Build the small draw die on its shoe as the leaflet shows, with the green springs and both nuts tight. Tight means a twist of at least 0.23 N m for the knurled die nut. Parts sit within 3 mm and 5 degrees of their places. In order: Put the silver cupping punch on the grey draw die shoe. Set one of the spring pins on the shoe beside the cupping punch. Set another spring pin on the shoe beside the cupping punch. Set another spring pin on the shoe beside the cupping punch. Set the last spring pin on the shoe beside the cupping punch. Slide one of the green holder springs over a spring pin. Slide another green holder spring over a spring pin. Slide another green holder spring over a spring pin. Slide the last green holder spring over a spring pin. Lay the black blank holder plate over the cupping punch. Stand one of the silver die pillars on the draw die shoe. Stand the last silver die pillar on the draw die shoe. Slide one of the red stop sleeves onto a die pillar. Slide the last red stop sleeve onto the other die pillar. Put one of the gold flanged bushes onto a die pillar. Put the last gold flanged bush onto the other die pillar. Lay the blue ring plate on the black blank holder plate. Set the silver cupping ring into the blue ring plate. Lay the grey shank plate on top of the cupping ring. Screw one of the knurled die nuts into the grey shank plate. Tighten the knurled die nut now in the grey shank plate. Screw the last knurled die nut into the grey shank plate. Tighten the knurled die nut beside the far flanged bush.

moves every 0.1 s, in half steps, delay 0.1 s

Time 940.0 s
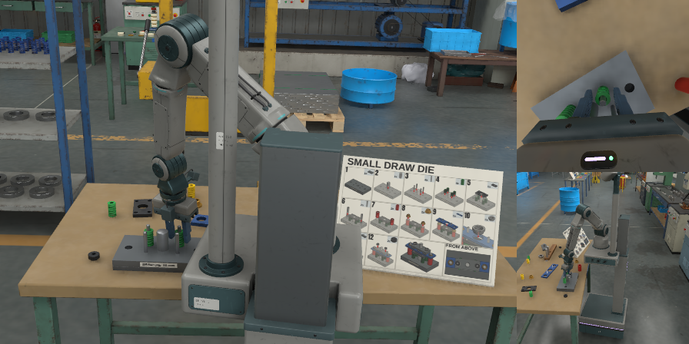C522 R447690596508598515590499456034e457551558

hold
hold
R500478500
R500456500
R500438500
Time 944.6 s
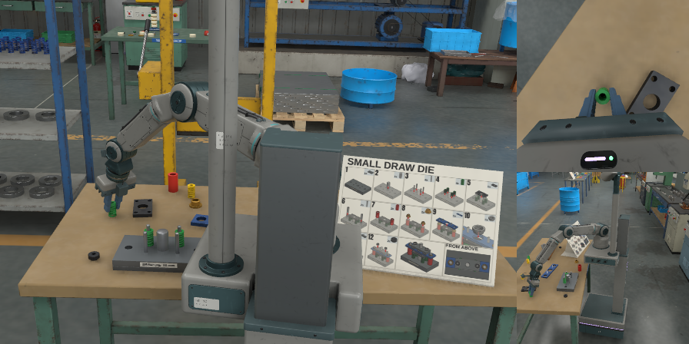C522 R389696654477594525572499569024e459593594

R500492498
R500482498
R500468498
R502460500
R502462500
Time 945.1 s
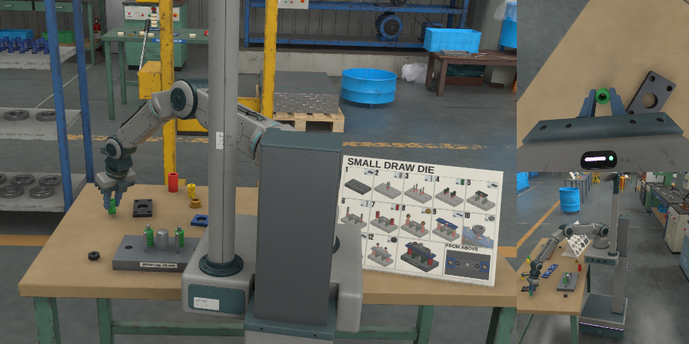C522 R389693653477594525572499569024e459591593

R502474500
R500488500
hold
hold
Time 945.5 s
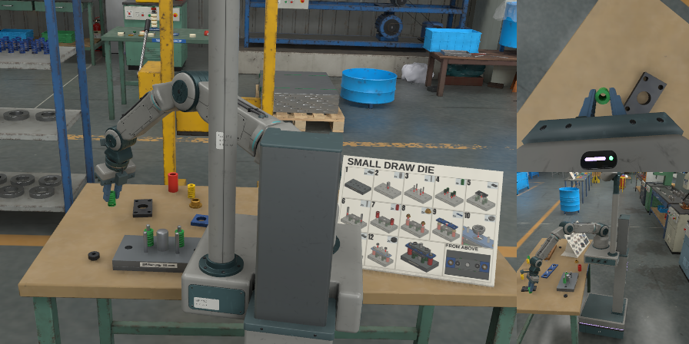C522 R389687654477594525572499569024e460587593

R507486489500508500500
R517474472500520500500
R529466445500536500500
R543470424500548500500
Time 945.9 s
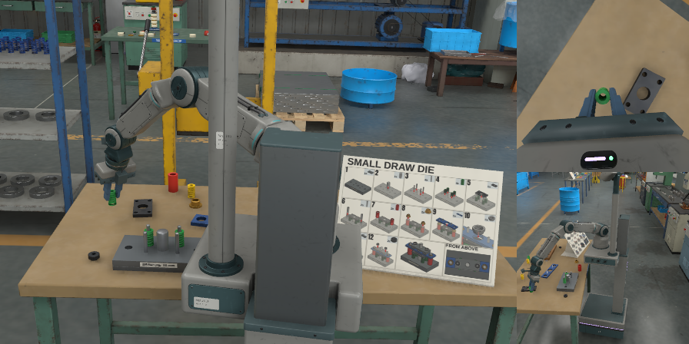C522 R391684650479594527579499562024e458577587

R556468410500558500500
R567466401500562498500
R568462395500564498500
R566462389500564498500
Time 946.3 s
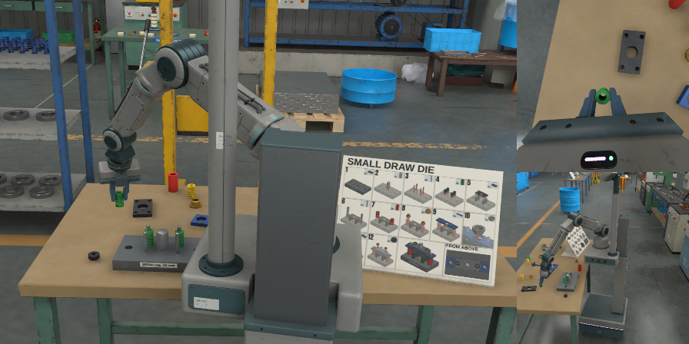C522 R401679633490594533595500530024e454564571

R566466387500560498500
R566472387500554498500
R560474392500548498500
R555474400500542498500
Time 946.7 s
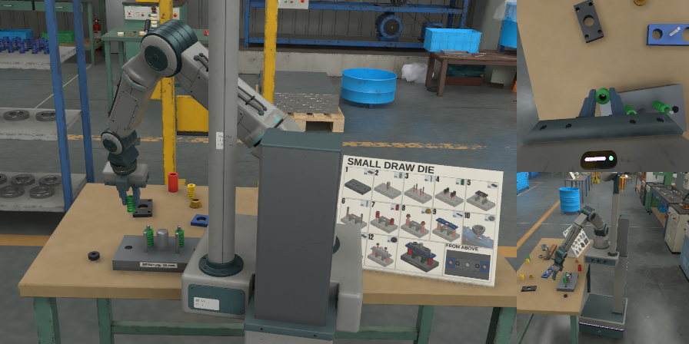C522 R416671607506594533599500483024e452550541

R546478413500534498500
R537486426500528498500
R529502445500522498500
R521516464500516500500
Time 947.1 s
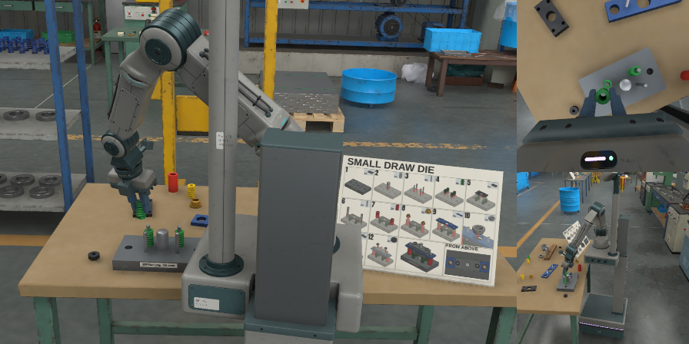C522 R424667590514594531592499460024e454546529

R512518483
R505514493
hold
R502502498
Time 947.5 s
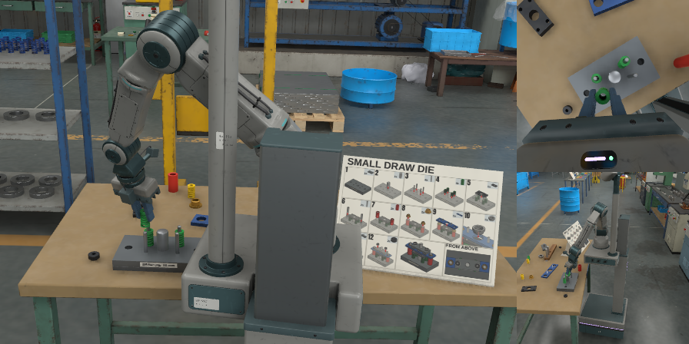C522 R427670587516594530590499456024e453547527

hold
hold
R498506498
R498514496
R498516498
